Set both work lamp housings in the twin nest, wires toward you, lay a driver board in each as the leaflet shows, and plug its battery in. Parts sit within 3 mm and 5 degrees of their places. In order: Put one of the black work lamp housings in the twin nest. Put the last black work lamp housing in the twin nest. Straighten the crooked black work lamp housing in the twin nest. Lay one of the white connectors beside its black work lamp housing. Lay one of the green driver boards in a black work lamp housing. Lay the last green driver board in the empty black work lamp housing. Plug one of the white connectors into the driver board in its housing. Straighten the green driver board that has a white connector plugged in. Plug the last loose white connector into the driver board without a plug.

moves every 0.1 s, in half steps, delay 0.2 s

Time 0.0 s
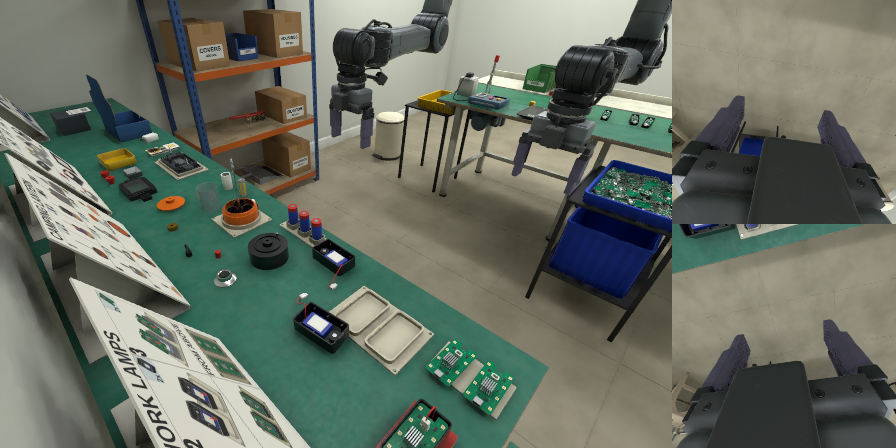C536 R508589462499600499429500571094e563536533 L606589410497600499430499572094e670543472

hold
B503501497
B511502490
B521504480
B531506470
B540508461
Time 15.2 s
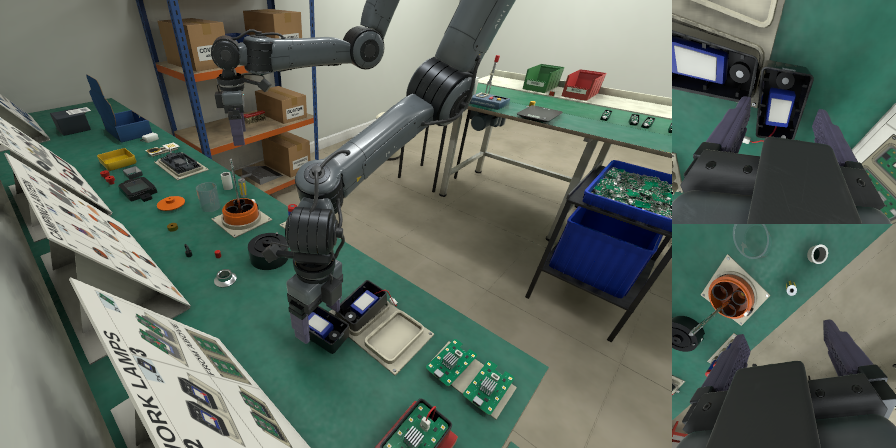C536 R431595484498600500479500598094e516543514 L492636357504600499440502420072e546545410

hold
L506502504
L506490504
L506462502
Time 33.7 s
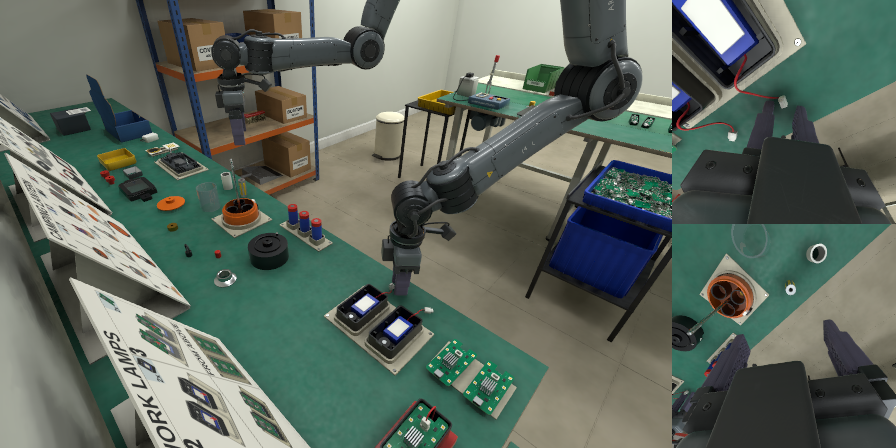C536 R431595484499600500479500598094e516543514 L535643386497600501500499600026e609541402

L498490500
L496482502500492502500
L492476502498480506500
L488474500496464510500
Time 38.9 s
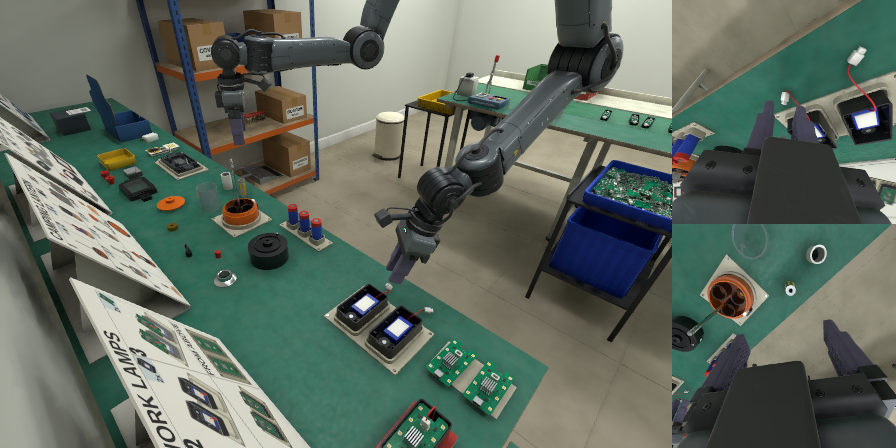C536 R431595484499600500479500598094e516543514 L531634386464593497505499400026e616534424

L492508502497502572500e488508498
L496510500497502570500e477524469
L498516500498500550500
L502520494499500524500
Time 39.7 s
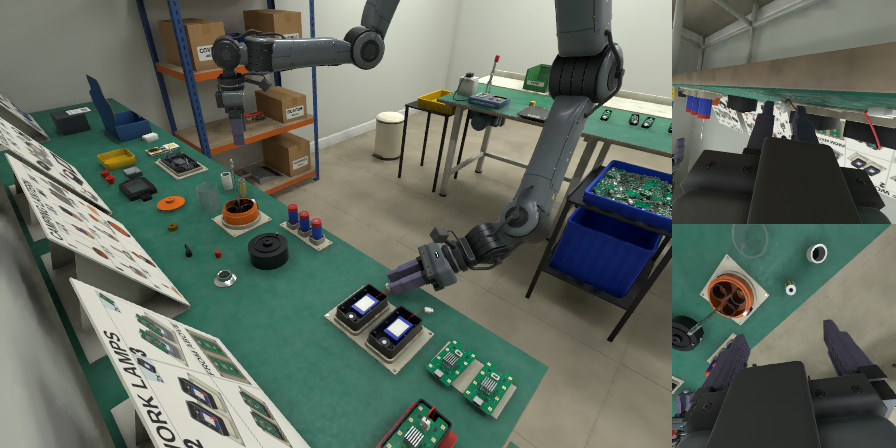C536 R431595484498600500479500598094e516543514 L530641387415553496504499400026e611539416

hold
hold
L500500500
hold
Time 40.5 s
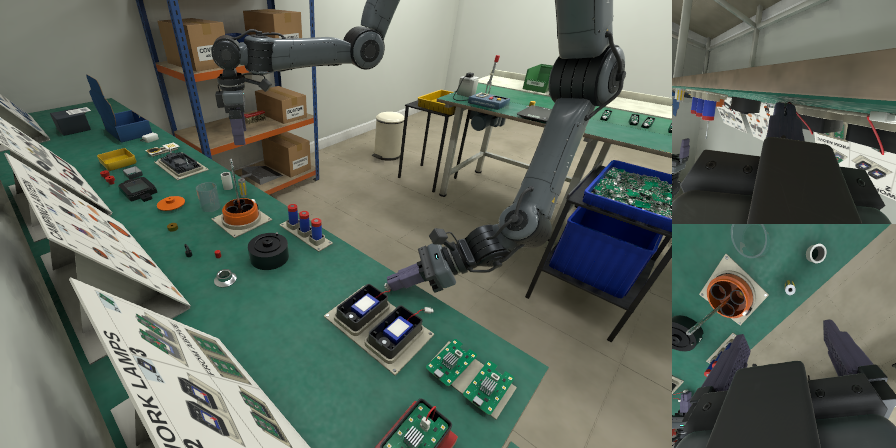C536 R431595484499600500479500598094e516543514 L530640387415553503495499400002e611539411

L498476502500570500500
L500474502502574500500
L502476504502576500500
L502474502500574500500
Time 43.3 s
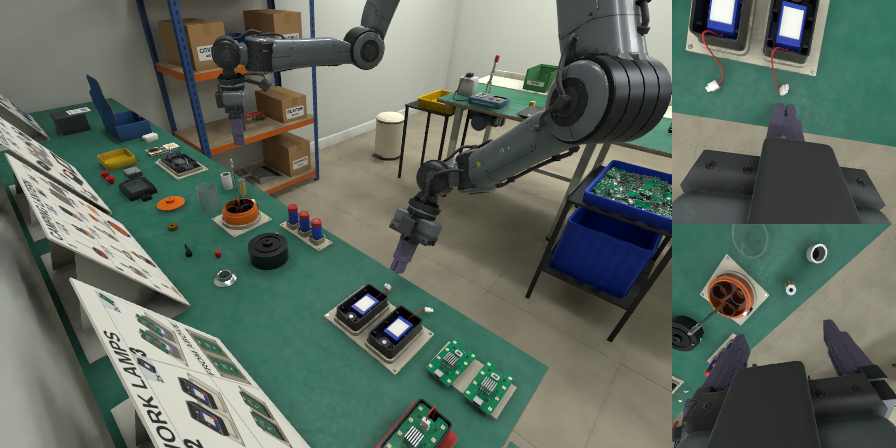C536 R431595484498600500479500598094e516543514 L534637391458581460429499571002e577536357

L487508484467500533500e522546605
L487506486465500533500e556538622
L493506484467500531500e559530632
L497510482469500527500e531522631
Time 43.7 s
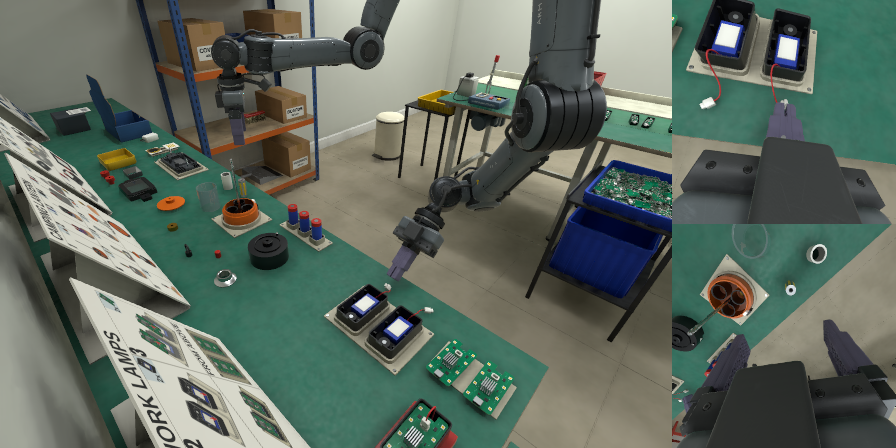C536 R431595484499600500479500598094e516543514 L531639388441557443430498571002e582545379

L499508486477500519500e504514610
L502506496488502508500e496506564
L502506498
hold
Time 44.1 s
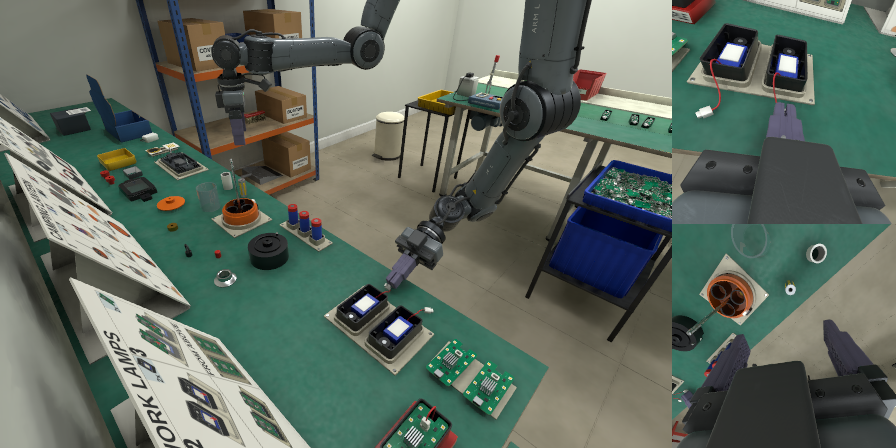C536 R431595484499600500479500598094e516543514 L531641387434538435430499571002e585548401

hold
hold
hold
L500500498500500500523
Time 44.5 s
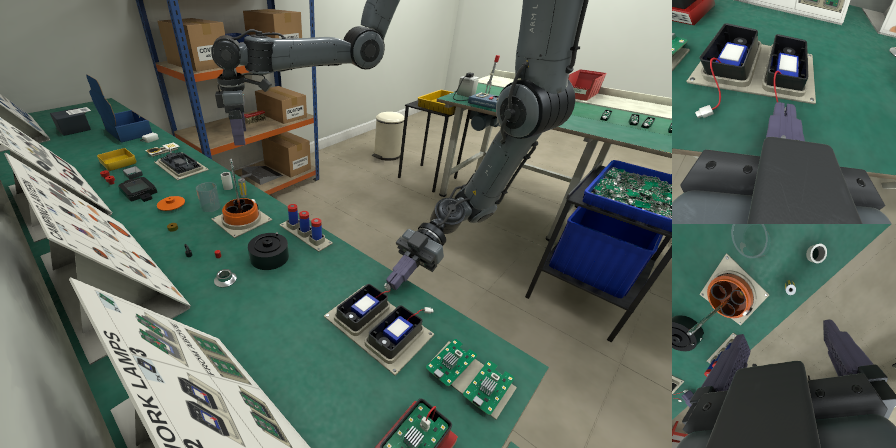C536 R431595484499600500479500598094e516543514 L531642386434538435430500572002e585548402

hold
hold
hold
hold
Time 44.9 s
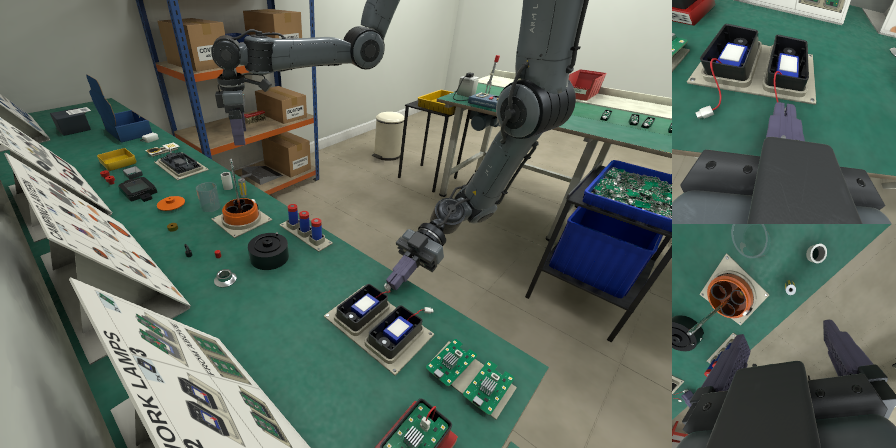C536 R431595484499600500479500598094e516543514 L531642386434538435430500572016e585548401

hold
L502498502
L504496506
L508492508502500498500e520496487
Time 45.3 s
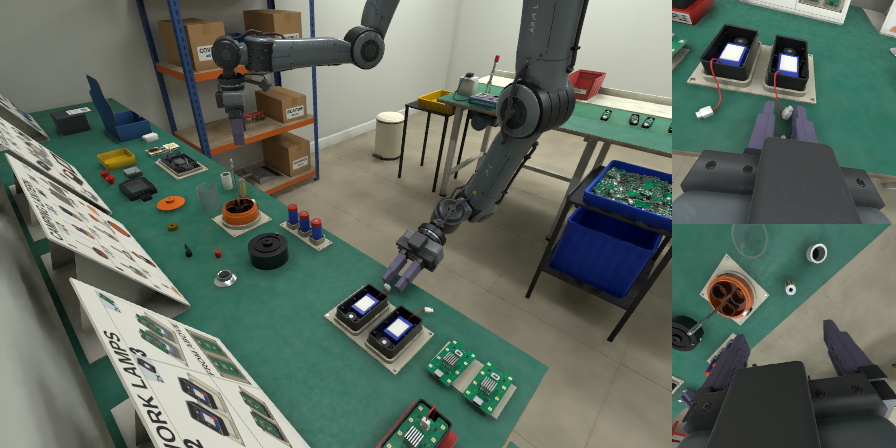C536 R431595484499600500479500598094e516543514 L531642386434538435430500572025e585548401

L504490506510500490500e536490447
L500488502517502481500
L498486498521504477500
L496488498527506471500
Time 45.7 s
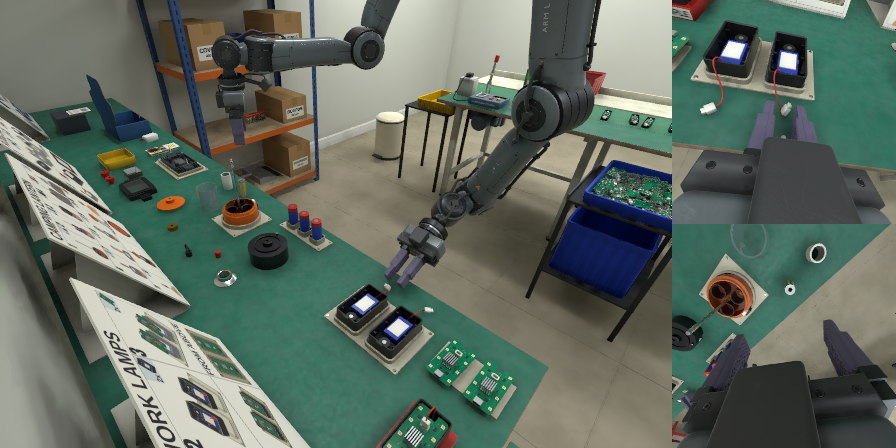C536 R431595484499600500479500598094e516543514 L532639388437548439430500572025e591546391

L492490500535508465500
L490488498537508463500
L492488498531506465500
L494490500527506469500
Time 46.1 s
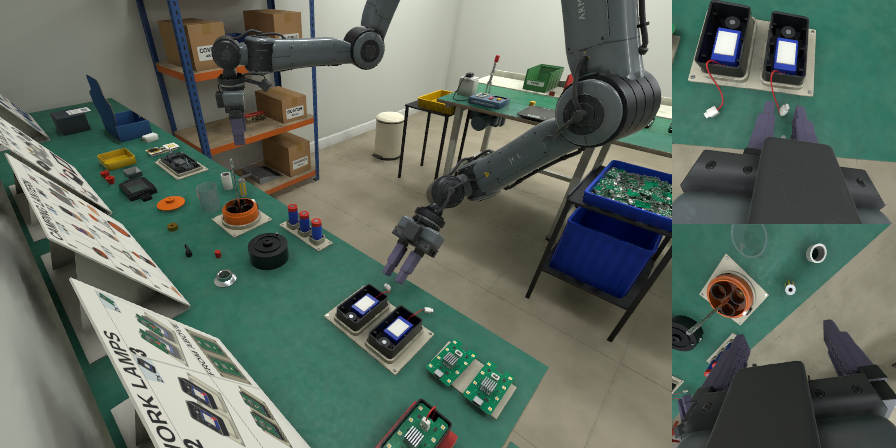C536 R431595484499600500479500598094e516543514 L531636387450575456434500575025e595538367

L494492502527506471500
L494490498527504471500
L494492498527504471500e534480495
L496496500525504473500e547502532
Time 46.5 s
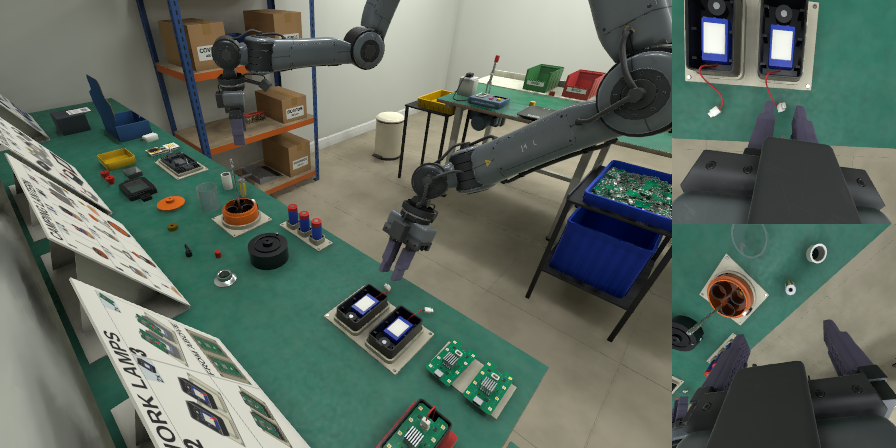C536 R431595484499600500479500598094e516543514 L529633387468591475437500578025e597529354

L502500500517502481500
hold
hold
hold
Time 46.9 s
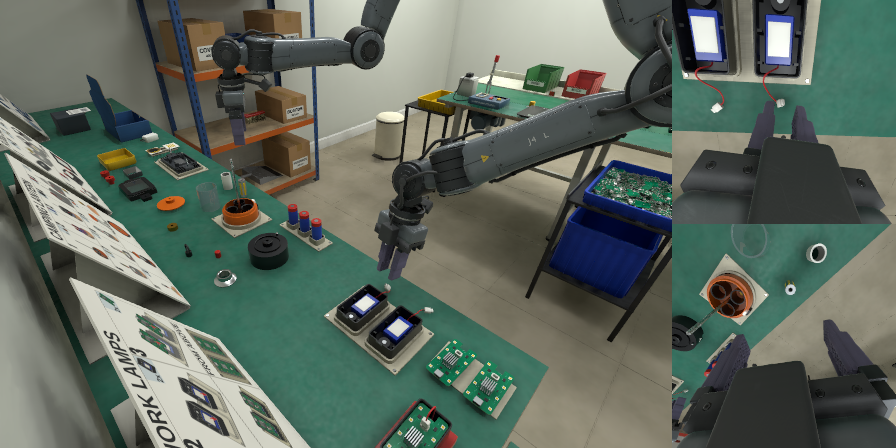C536 R431595484499600500479500598094e516543514 L528632386480597486439499579025e603529358

hold
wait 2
Le489496486
Le479492475
L500498498500494500504e483494481
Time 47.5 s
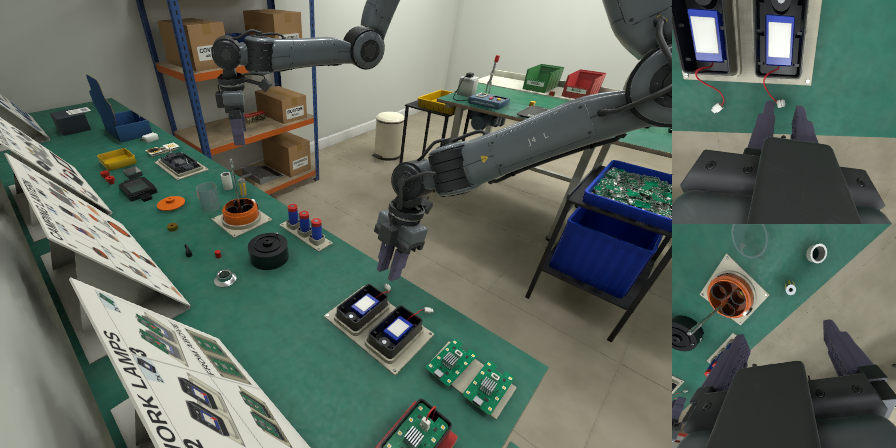C536 R431595484499600500479500598094e516543514 L528633386480597487439499579025e602529357

L502500500502478498500e500506508
L506500502506458494500
L506502504512436494500
L506502502514422493504
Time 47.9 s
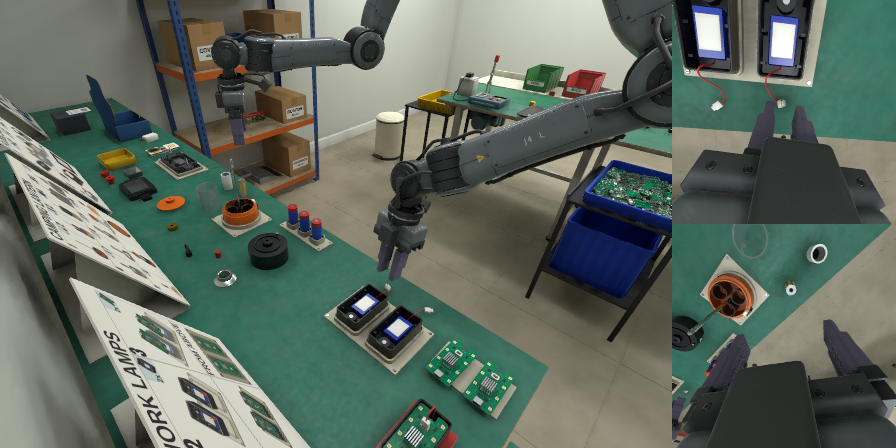C536 R431595484499600500479500598094e516543514 L529632386483598485430499571025e602531359

L508502502514418493497
L508502502514418495500e522530609
L506502502514418497500e512524610
L504500502514418499500
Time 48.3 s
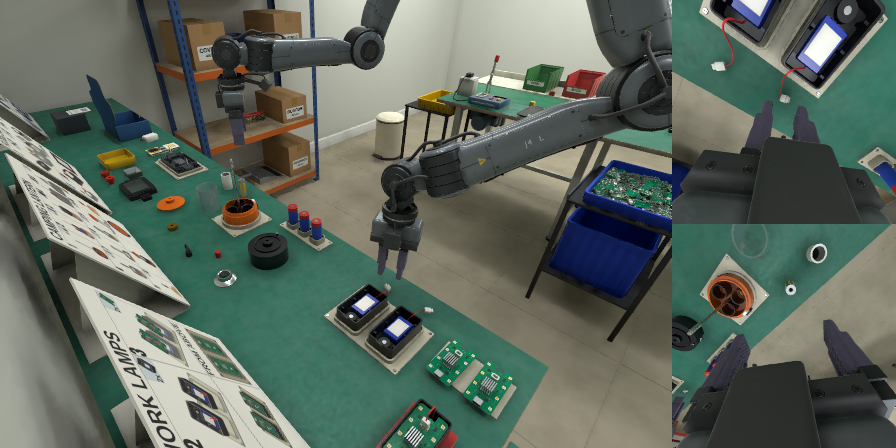C536 R431595484499600500479500598094e516543514 L530633387496599490402498519029e609538382

L504502502514418503500
L502502502512418506500e494504598
L500500500512418508500
L496500498510418510500e485496587
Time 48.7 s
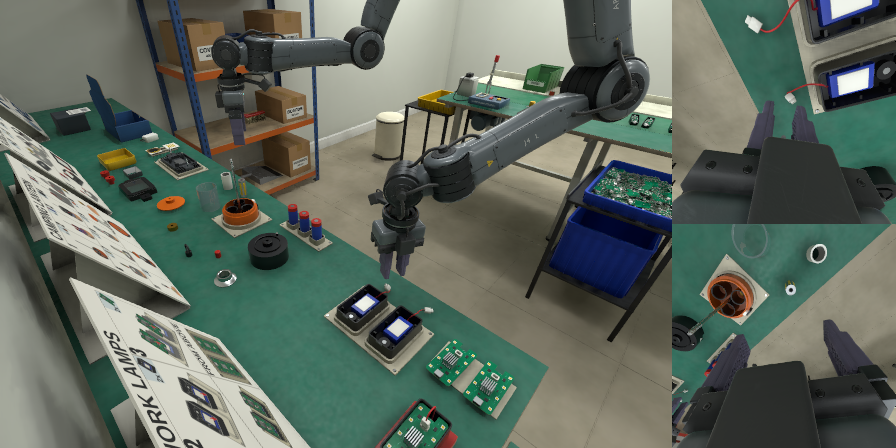C536 R431595484499600500479500598094e516543514 L531633388498600500410498456026e609541407

L496502498508418512500e491492570
L498502496507418514500e508488542
L500502496505418514500e523484519
L500502494503424514500e526484511
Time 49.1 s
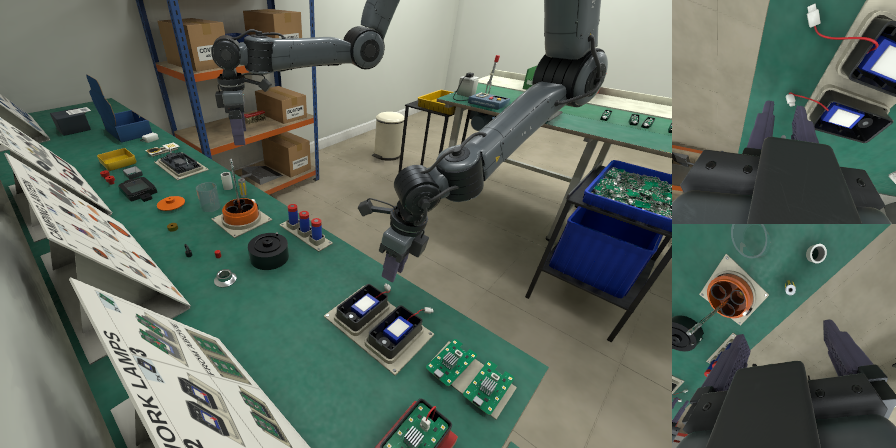C536 R431595484499600500479500598094e516543514 L530633388488599505455499411026e607539423

L498500496500442512500e526486501
L500500498500462508500e522490493
L500500498500482502500
L500500498
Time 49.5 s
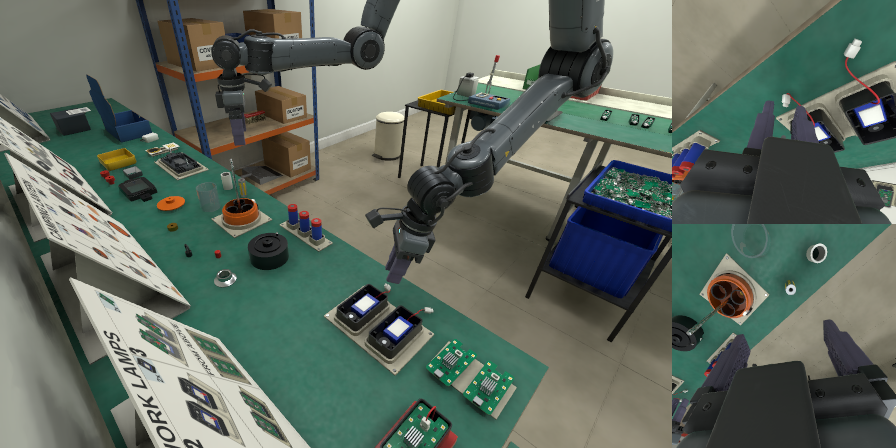C536 R431595484499600500479500598094e516543514 L529633387478598498505499400026e612537424

L498500500
hold
L500502500498500508500
L498504500497502524500
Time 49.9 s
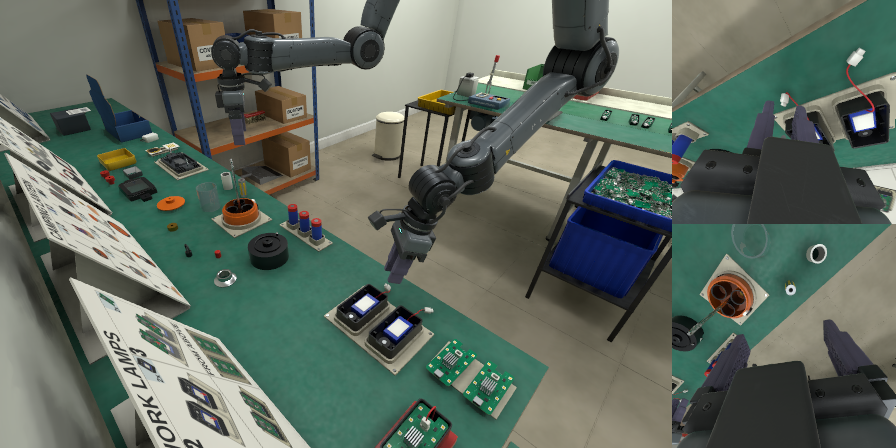C536 R431595484499600500479500598094e516543514 L529634386478597497510499400026e612537424

L496506500497502540500e524484503
L494508498496504558500
L494510496494504568500e510496496
L496512500494504564500e490510490
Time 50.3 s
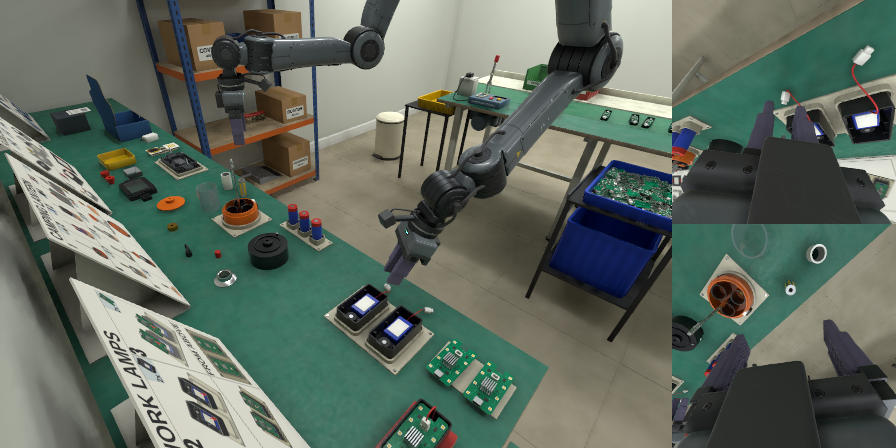C536 R431595484499600500479500598094e516543514 L529635386456590495509499400026e616534424

L494514500496502552500
L498518496497502530500
L500520498
L500516502
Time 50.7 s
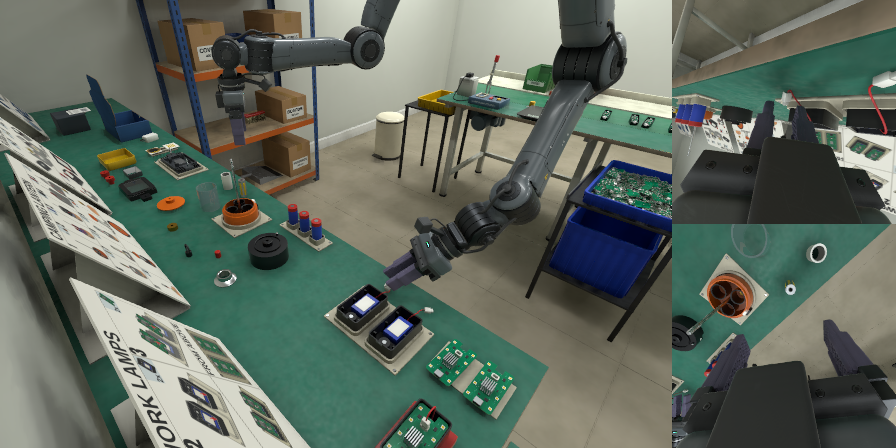C536 R431595484498600500479500598094e516543514 L528638386423563494507499400026e614537420

L500510504502500500481
hold
hold
hold
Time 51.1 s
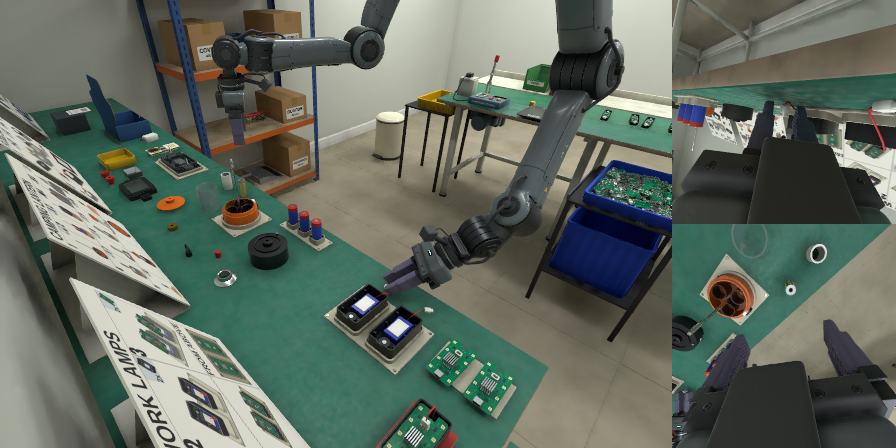C536 R431595484499600500479500598094e516543514 L529641386421562495506500400025e612538419

hold
hold
L500500500500502500500
L498496500500516500500
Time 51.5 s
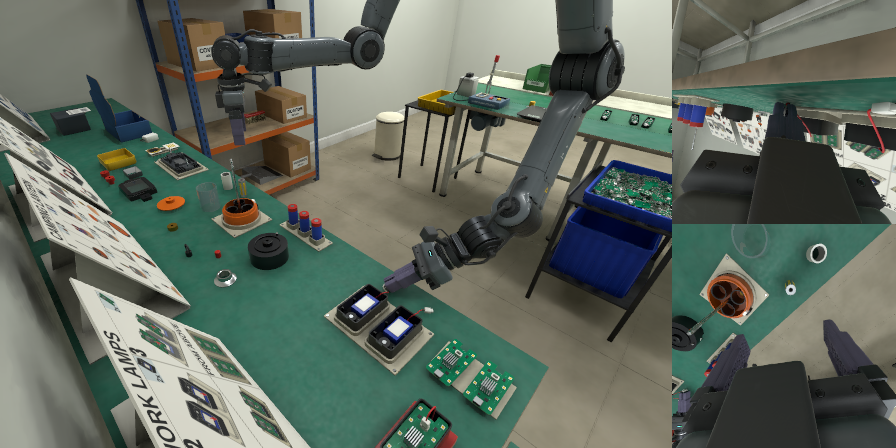C536 R431595484499600500479500598094e516543514 L529641386421562495506500400003e612538419

L498490500500534500500
L502484498498552500500
L504480502500564500500
L502476504500570500500
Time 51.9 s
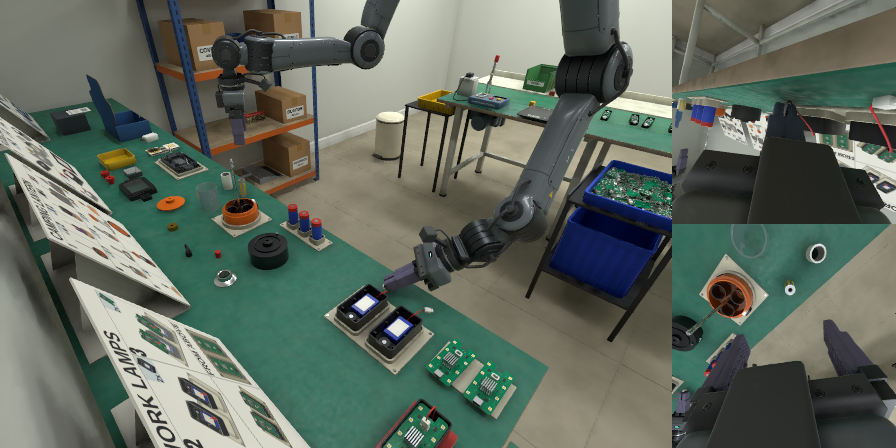C536 R431595484499600500479500598094e516543514 L528640386422562509488499401003e614538406

L502474506500574500500
L506476506502574500500
L506476504502572500500
L506474504500572500500
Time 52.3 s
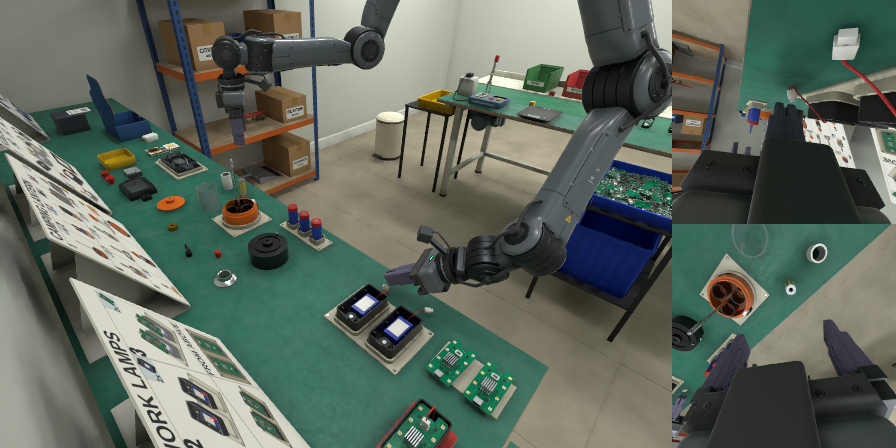C536 R431595484499600500479500598094e516543514 L529634387437562547439499421003e608537379

L508474504496572498500
L508480504486568497500
L508484506476564497500
L510488510466560499500
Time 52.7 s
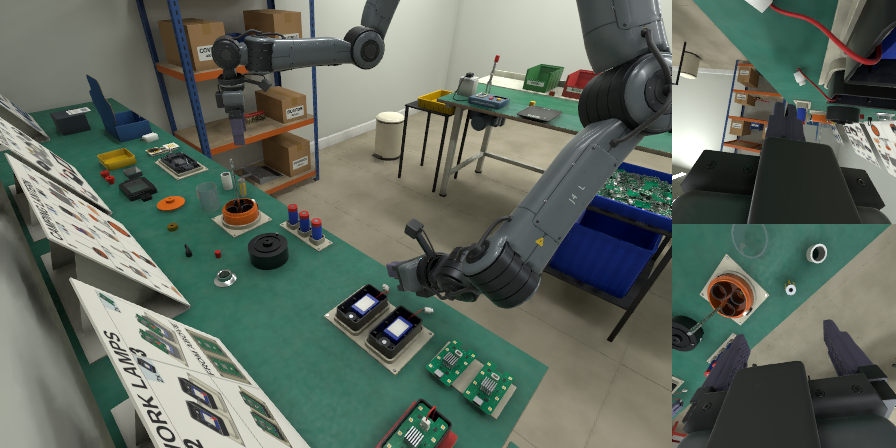C536 R431595484498600500479500598094e516543514 L531629387470564571407498463003e593535361

L510492508460558499500
L512494510458558500500
L510496508456554504500
L510504508452546512500
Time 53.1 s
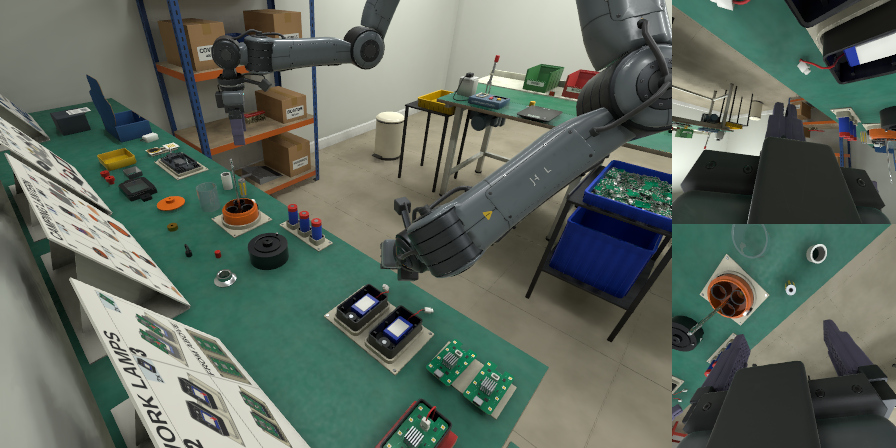C536 R431595484499600500479500598094e516543514 L533627389502582557401495510003e589532355

L508512506451540520500
L504518506453532526500
L500522504455528528500e538484495
L502520500459524526500
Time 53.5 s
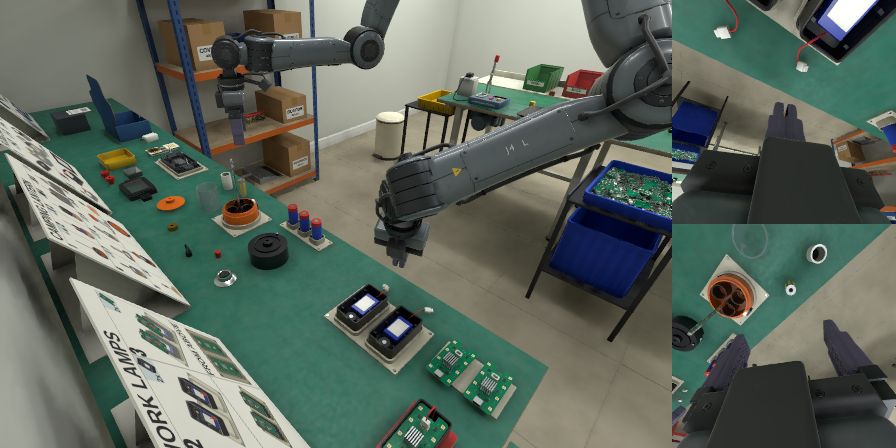C536 R431595484499600500479500598094e516543514 L535628391505597522411495545003e594530354

L502514500465518523500
L502514500469516521500e491482476
L500514500471516521500e471490475
L498512494471512521500
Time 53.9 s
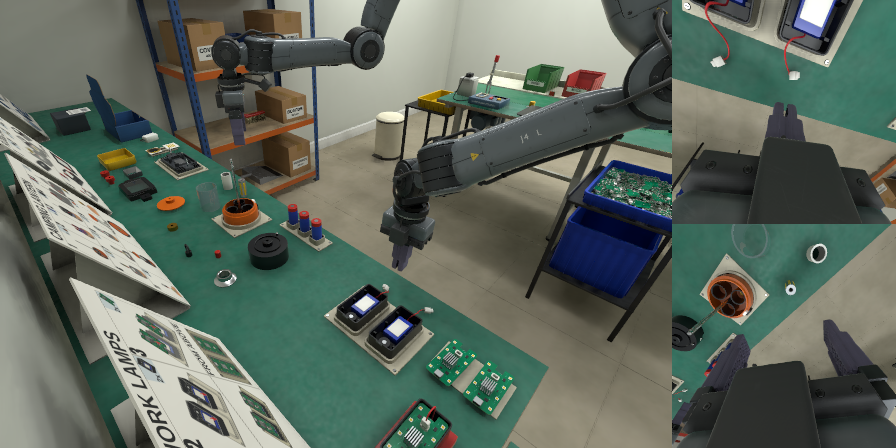C536 R431595484499600500479500598094e516543514 L535632392489599493421495561003e597526351

L500512492471510521500
L498514494471508523500
L492514492471506525500
L490512488467504529500
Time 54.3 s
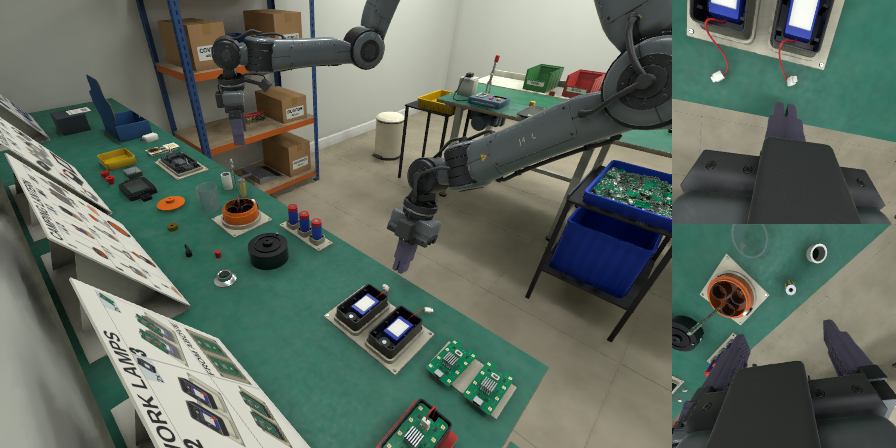C536 R431595484499600500479500598094e516543514 L536635391473593474427498569003e589529351

L485510485463502535500
L483510485463502537500
L481508485461500537500e506552614
L481506485461500539500e519546631
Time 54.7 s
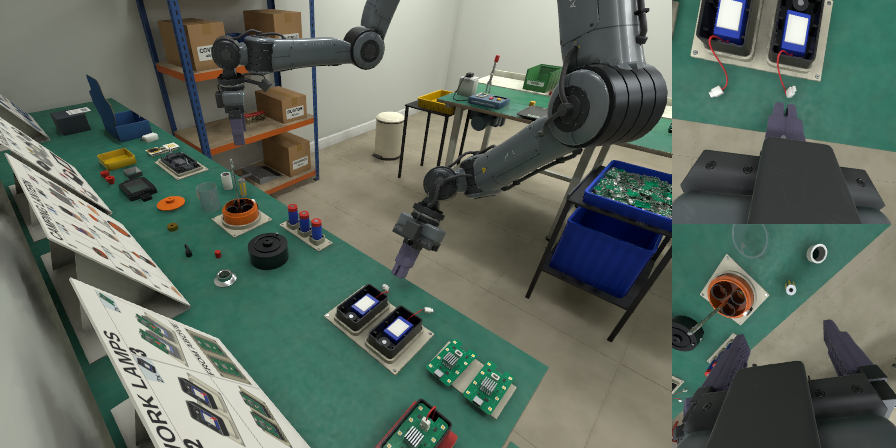C536 R431595484499600500479500598094e516543514 L534638389453575454429499571003e583540366

L490508488465500535500e513534632
L492508488471500527500e497526626
L494508492479500519500e490514606
L498506498e494506564
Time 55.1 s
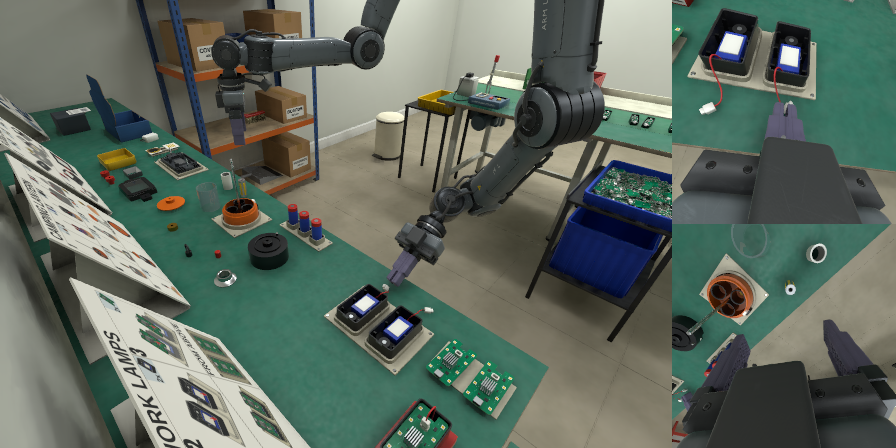C536 R431595484499600500479500598094e516543514 L531641386436546438430499571003e585548393

L504506498e499502526
Le500502506
hold
L498500500500500500500
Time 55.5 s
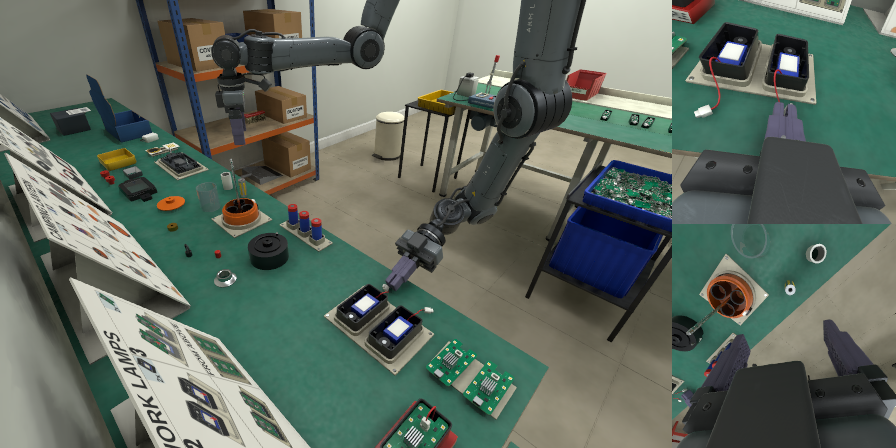C536 R431595484499600500479500598094e516543514 L531642386434538435430499571003e584549402

hold
L500500500500500500522
hold
hold
hold
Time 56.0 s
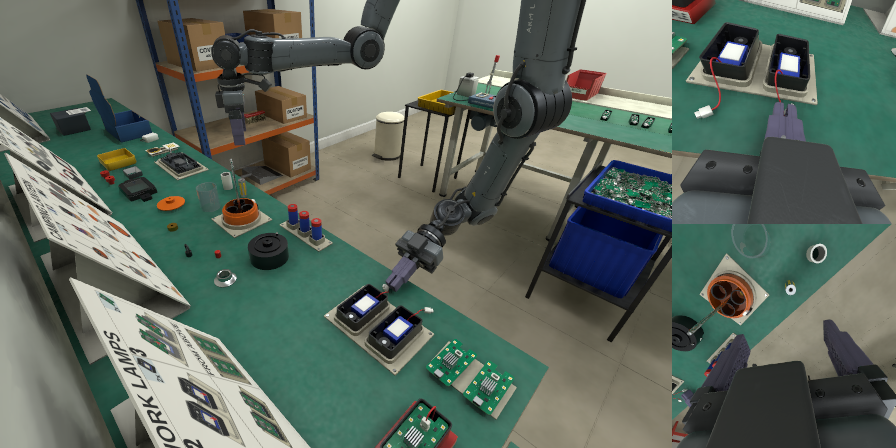C536 R431595484499600500479500598094e516543514 L531642386434538435430499571003e584549402

hold
hold
L500498502
L502494504
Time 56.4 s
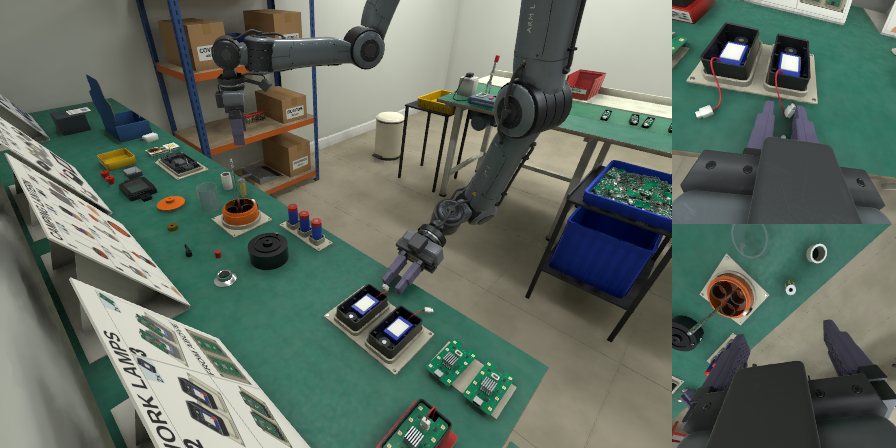C536 R431595484499600500479500598094e516543514 L531642386434538435430499571025e584549402

L504490504504500496500
L502488504514500487500
L502486500519498481500
L498486500523498477500
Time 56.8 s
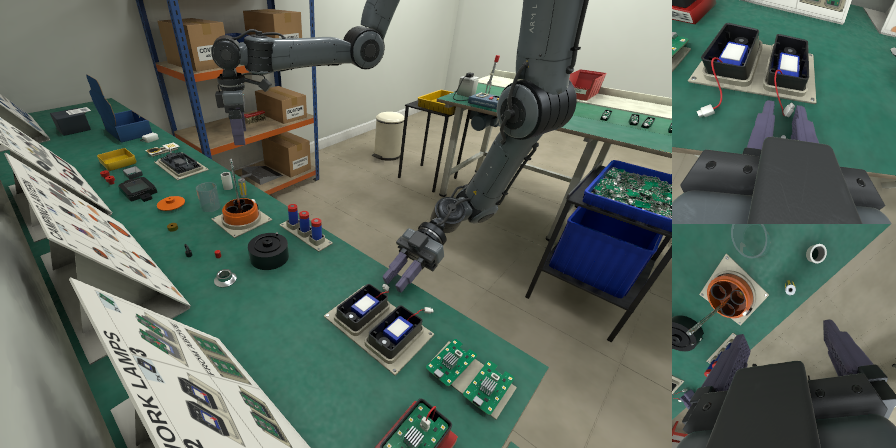C536 R431595484499600500479500598094e516543514 L532641387435542436430499571025e587547393

L494488502533500471500
L490488500539498465500
L488486498537498465500
L490490502533500471500
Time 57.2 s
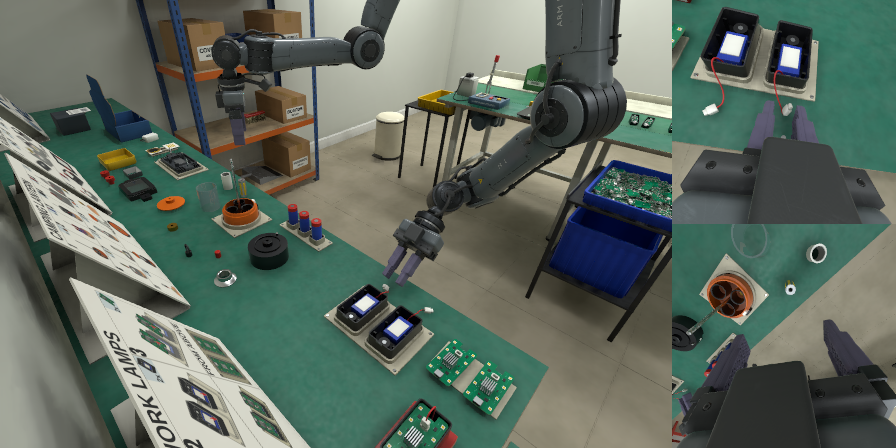C536 R431595484499600500479500598094e516543514 L531637387447567447428499570025e591540370

L494492502531500473500
L494492500529498473500e528464457
L490492498529498475500e542476486
L494492500529498475500e546488508
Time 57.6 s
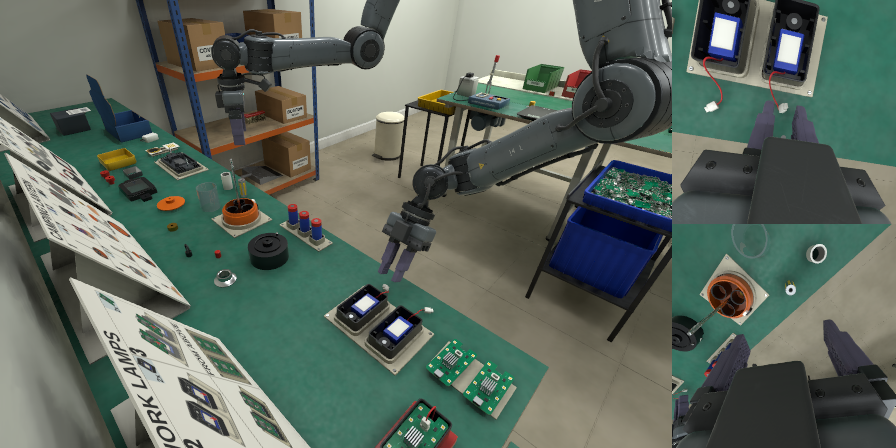C536 R431595484499600500479500598094e516543514 L529634387466588466428499569025e594531356

L498492498525498477500
L500496496
L502500498504498496500
hold
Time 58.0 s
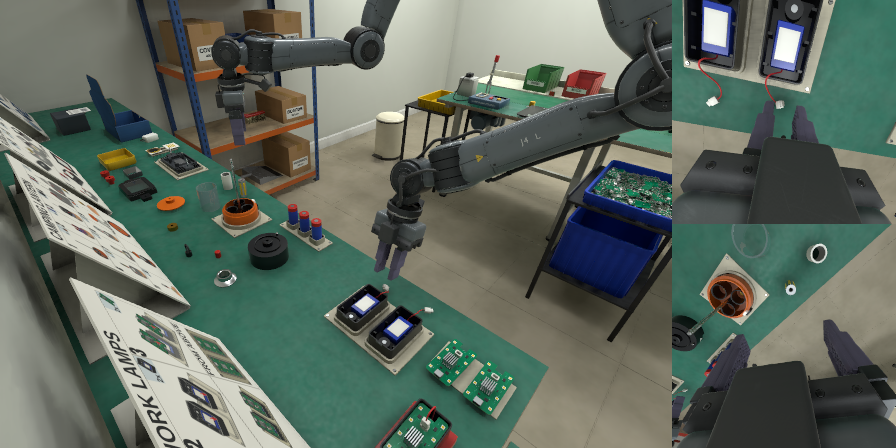C536 R431595484499600500479500598094e516543514 L527632386482597482427499568025e601530359

hold
L500502500
hold
hold
L502502500
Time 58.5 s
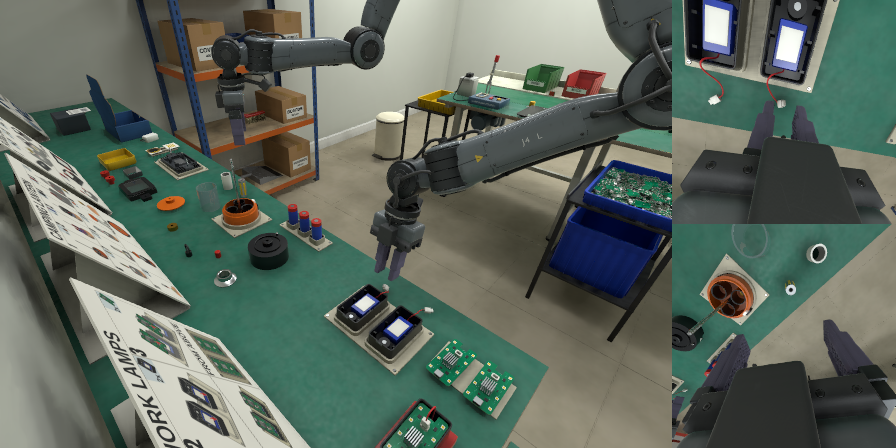C536 R431595484499600500479500598094e516543514 L527632386483597483426499568025e602531359

hold
hold
L500500500502498500500
L500502502506480496500
L500506504510458494500
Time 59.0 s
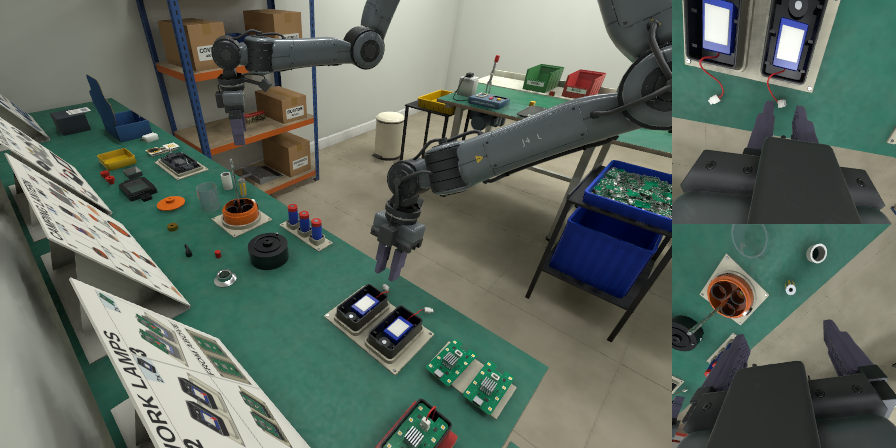C536 R431595484499600500479500598094e516543514 L528633386483597483426498567025e602531359

L500514506518432491500
L502520506522416491500
L504526506520426493500
L502526502514448495500
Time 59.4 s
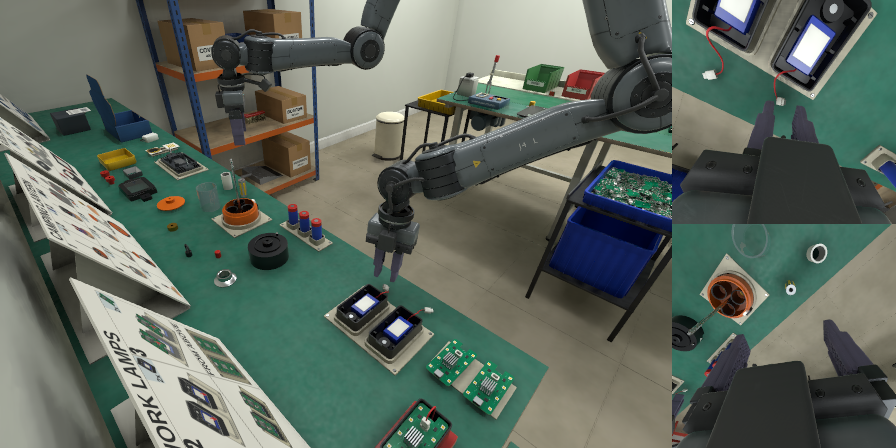C536 R431595484499600500479500598094e516543514 L527635387495599491403498524025e606539381

L500520498508472498500
L500518500502492500500e492504498
L502520502
L502520500
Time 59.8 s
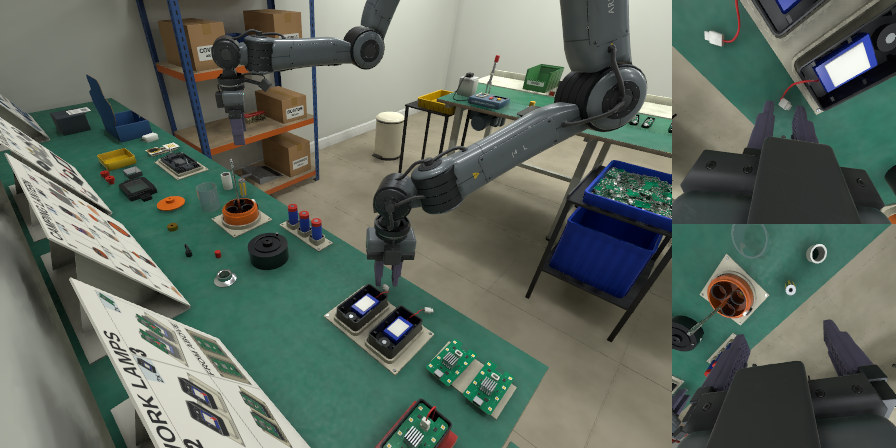C536 R431595484499600500479500598094e516543514 L528640388499600497400499499025e604542391

L500514500
L498508498500500500495
L498504498
hold
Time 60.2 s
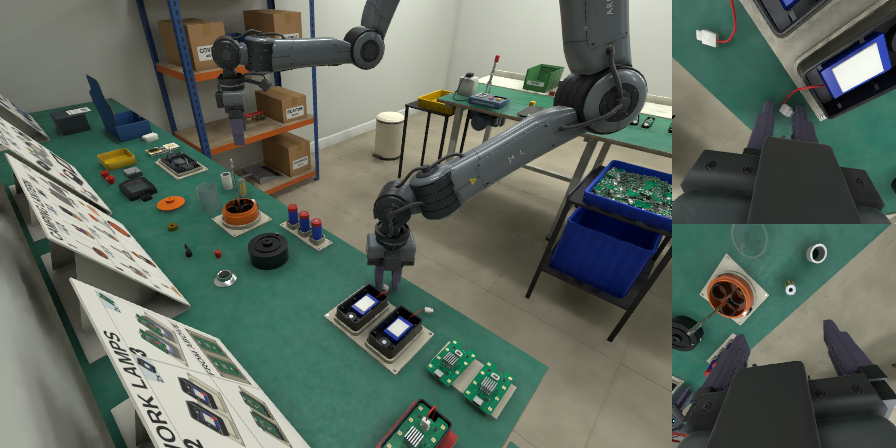C536 R431595484499600500479500598094e516543514 L528644387499600497400499500025e603543390

hold
hold
L500500500500500500495
hold
